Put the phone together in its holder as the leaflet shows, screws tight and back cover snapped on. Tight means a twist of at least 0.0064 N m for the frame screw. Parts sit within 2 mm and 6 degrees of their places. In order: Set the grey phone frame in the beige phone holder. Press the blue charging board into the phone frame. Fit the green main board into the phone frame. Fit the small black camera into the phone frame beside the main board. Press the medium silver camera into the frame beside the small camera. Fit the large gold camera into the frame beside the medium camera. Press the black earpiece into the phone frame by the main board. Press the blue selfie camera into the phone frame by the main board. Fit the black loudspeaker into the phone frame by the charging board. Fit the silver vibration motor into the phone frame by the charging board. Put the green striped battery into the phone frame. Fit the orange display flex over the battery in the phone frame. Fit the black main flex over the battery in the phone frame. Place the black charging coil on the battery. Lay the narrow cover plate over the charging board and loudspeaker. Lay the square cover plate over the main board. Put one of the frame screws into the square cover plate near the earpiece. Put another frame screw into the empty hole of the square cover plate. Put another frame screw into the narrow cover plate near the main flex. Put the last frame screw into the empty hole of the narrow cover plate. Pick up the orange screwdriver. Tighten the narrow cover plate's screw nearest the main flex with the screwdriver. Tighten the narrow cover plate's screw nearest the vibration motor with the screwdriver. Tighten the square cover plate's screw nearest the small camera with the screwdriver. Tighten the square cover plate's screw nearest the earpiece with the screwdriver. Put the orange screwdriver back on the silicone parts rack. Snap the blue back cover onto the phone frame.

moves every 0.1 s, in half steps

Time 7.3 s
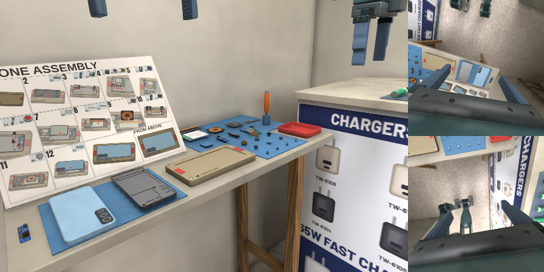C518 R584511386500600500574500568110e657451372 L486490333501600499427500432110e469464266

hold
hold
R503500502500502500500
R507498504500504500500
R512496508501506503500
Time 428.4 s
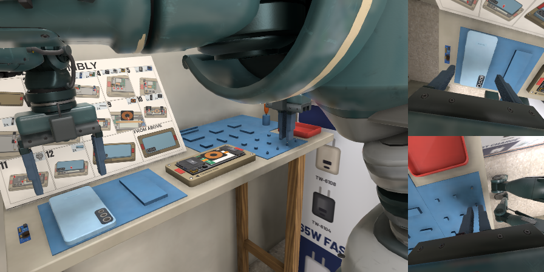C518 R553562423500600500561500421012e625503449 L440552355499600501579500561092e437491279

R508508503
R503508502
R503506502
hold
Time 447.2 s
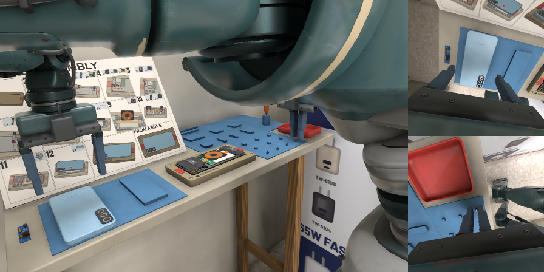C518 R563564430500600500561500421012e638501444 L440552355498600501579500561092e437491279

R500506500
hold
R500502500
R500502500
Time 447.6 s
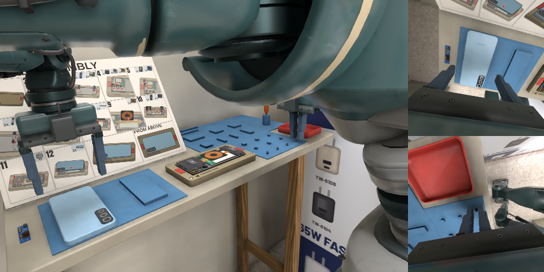C518 R563565430500600500561500421012e638501444 L440552355498600501579500561092e437491279

hold
hold
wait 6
R500500500500500500488
hold
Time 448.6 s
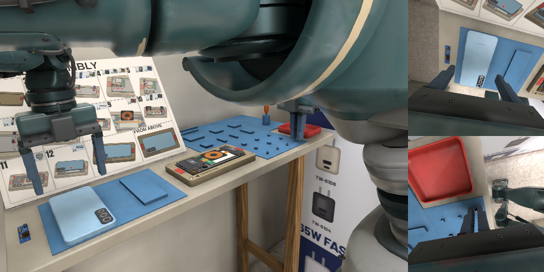C518 R563565430500600500561500421008e638501444 L440552355498600501579500561092e437491279

hold
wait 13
R500498500
R500496500
R500492500
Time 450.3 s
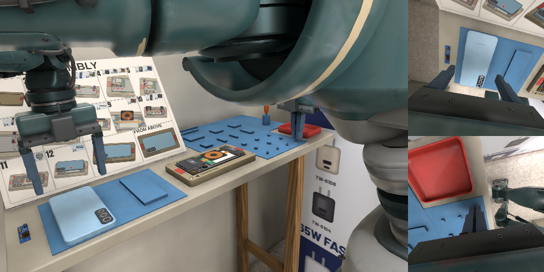C518 R563565430500600500561500421003e638501444 L440552355498600501579500561092e437491279

R500488500
R494486498
R489486494
R484486491
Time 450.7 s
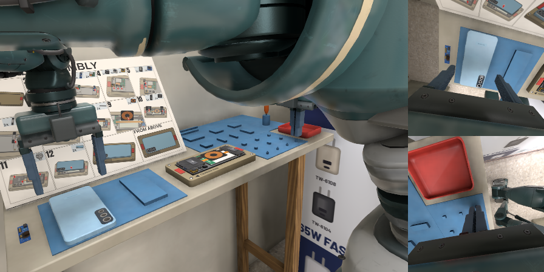C518 R562562429500600500561500421003e637501445 L440552355498600501579501561092e437491279

R483488490
R478490489
R477492488e469498514
R475494484
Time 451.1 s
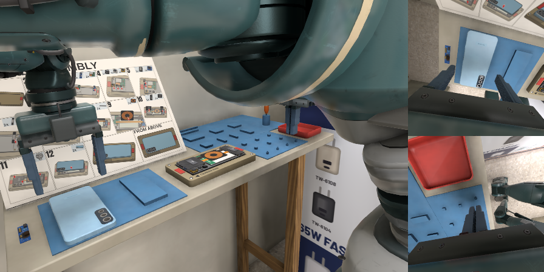C518 R558560427500600500561500421003e631501447 L440552355498600501579501561092e437492279

R472494481
R461496476
R450500470
R444502465
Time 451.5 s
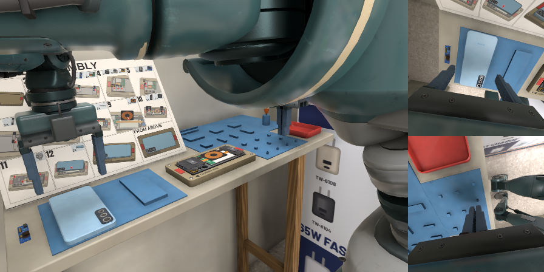C518 R551559423500600500561500421003e620503451 L440552355498600501579501561092e437492279

R444502465
R445500464
R444500465
R444500465
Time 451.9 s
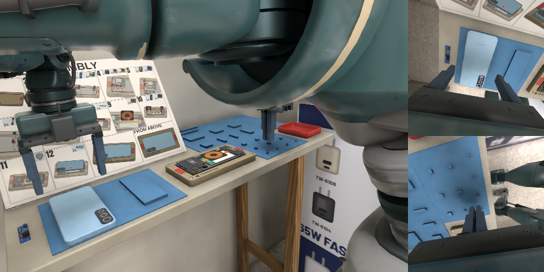C518 R538559414501600500561500421003e603506453 L440552355498600501579501561092e437492279

R442500464
R440500463
R444500465
R459502475
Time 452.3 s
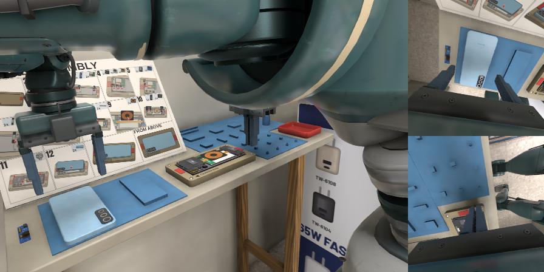C518 R525559407501600500561500421003e587508451 L440552355498600501579501561092e437492279

R472504484
R481506488
R483504490
R488504493
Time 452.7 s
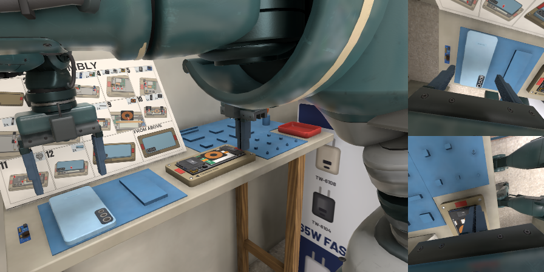C518 R520560404500600500561500421003e581509450 L440552355498600501579501561092e437492279

R492504497
R496504499
R496502499
hold
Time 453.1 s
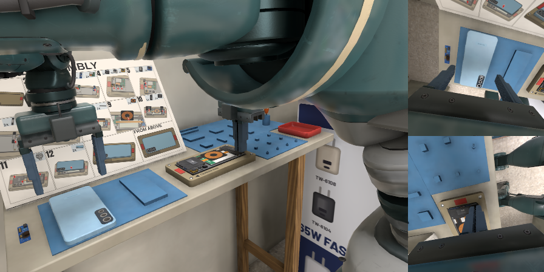C518 R519561403500600500561500421003e580509449 L440552355498600501579501561092e437492279

hold
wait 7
R498500499
R495500496
R495502494
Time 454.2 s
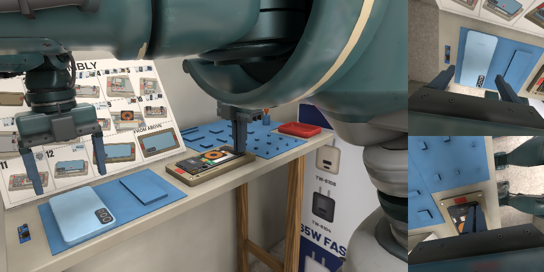C518 R518561403500600500561500421003e579509449 L440552355498600501579501561092e437492279

R495502494
hold
R497500498
R498502499
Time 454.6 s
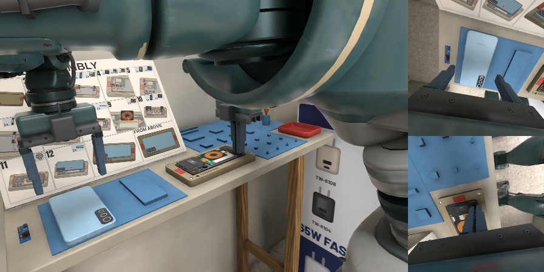C518 R518561402500600500561500421003e578510449 L440552355498600501579501561092e437492279

hold
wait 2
R500502500
hold
R500502500
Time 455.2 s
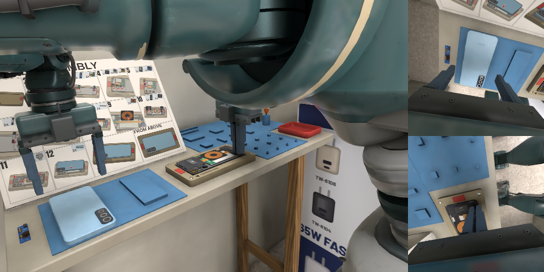C518 R518562402500600500561500421003e578510448 L440552355498600501579500561092e437492279

hold
hold
R499502502
hold
hold
R500500500
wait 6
R502498501
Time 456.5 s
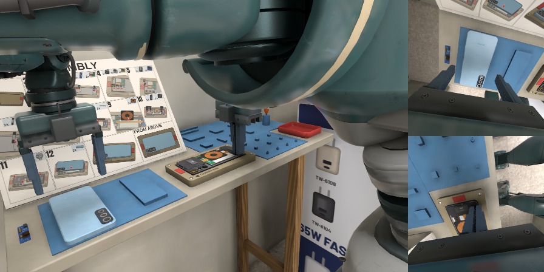C518 R517562402500600500561500421003e578510448 L440552355498600501579500561092e437492279

hold
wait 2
R501502498
hold
hold
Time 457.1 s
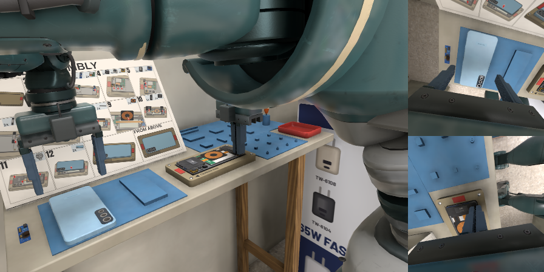C518 R518562402500600500561500421003e578510449 L440552355498600501579500561092e437492279

hold
R500502500
hold
hold
hold
hold
R500504500
hold
R500500500
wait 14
R499502502
hold
R500500500
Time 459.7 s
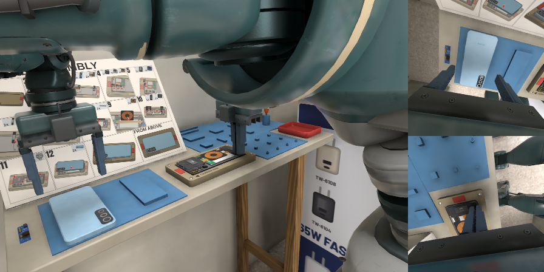C518 R518562402500600500561500421003e578510449 L440552354498600501579500561092e437492279

hold
hold
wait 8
R502500501
hold
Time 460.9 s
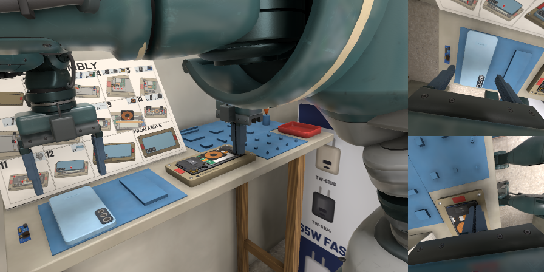C518 R518562402500600500561500421003e578510449 L440552355498600501579500561092e437492279

hold
hold
R500502500
hold
R500500500
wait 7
R497498500
hold
hold
hold
R500502500
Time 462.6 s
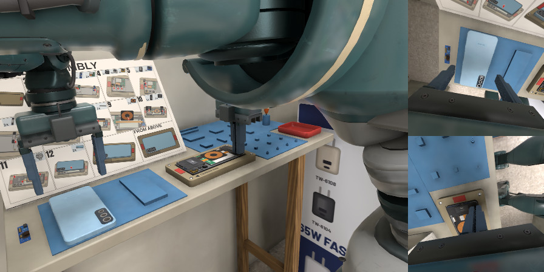C518 R518561402500600500561500421003e578510449 L440552355498600501579500561092e437492279

hold
hold
R500502500
hold
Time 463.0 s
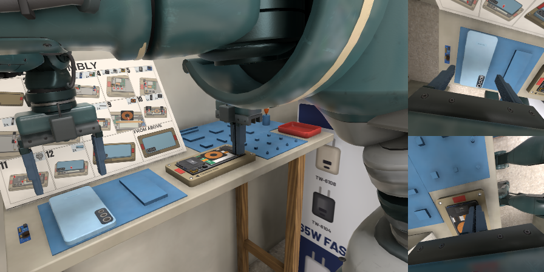C518 R518562402500600500561500421003e578510449 L440552355498600501579500561092e437492279

R500502500
R500502500
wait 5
R500502500
hold
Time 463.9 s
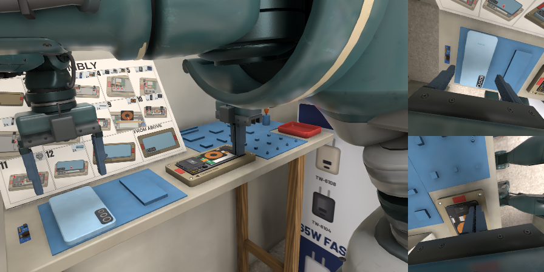C518 R517562402500600500561500421003e578510448 L440552355498600501579500561092e437492279

R500500500
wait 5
R500500500500500500514
R500500500500500500506
hold
hold
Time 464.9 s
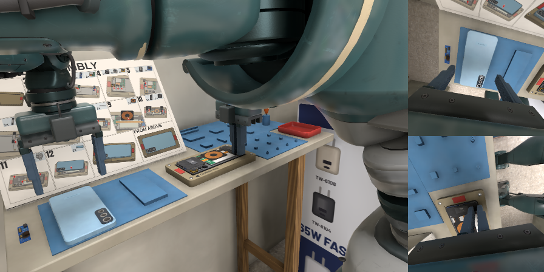C518 R517562402500600500561500421008e578510448 L440552355498600501579500561092e437492279

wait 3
R500498500
R500496500
R500496500
R500494500
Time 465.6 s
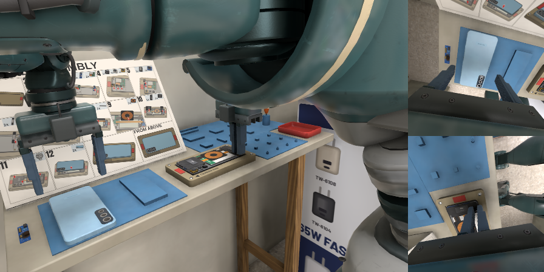C518 R517562402500600500561500421008e578510449 L440552355498600501579500561092e437492279

hold
hold
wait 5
R500492500500500500519
R500484500
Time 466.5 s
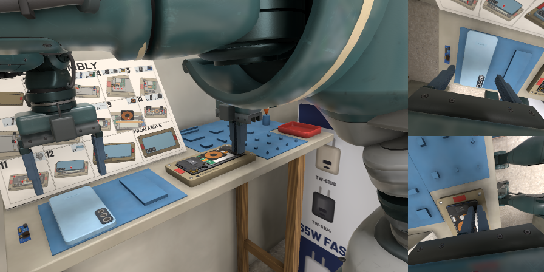C518 R518561402500600500561500421008e578510449 L440552355498600501579500561092e437492279

R502480507
R506480512
R506480515
R507478518500502500500
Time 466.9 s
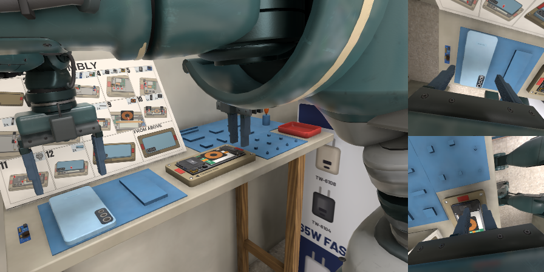C518 R518556404500600500561500421027e580507450 L440552355498600501579500561092e437492279

R515476536500512500500
R528476556500522500500
R533476567500528500500
R531476568500530500500
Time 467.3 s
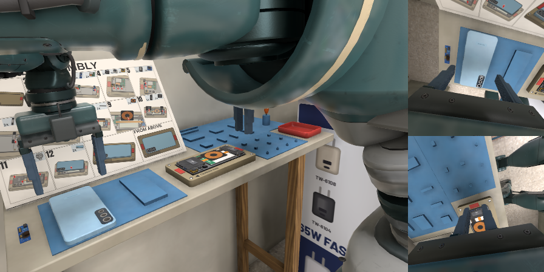C518 R523551415500600500550500413027e589504452 L440552355498600501579500561092e437492279

R529476569500530500500
R530476567500530500500
R531474566501530498500
R532474564501530498500
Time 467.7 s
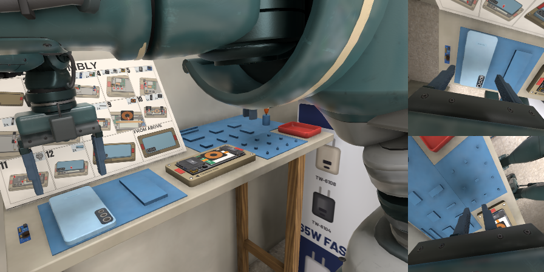C518 R530546429500600500530500404027e602501454 L440552355499600501579500561092e437492279

R529476564500528500500
R530478567500528500500
R531476568500530500500
R533474567500530500500
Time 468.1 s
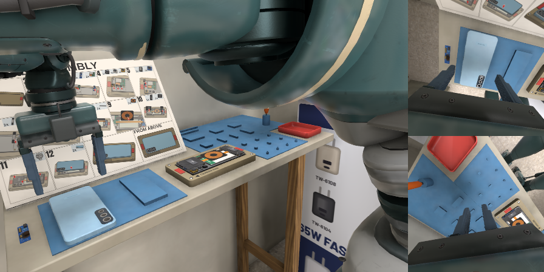C518 R536541444500600500508500400027e611498453 L440552355499600501579500561092e437492279

R533474567500528500500
R533476567501528498500
R530476567501530498500
R528478566500528500500
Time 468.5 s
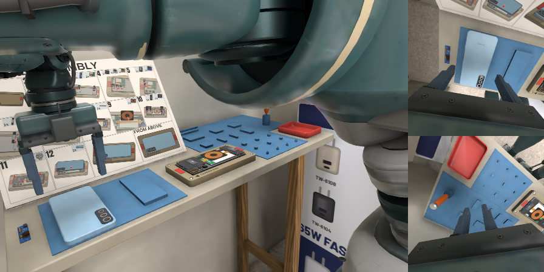C518 R543536456500600500490500401027e618495452 L440552355498600501579500561092e437492279

R528486563500518500500
R527496560
R526500559
R525500556
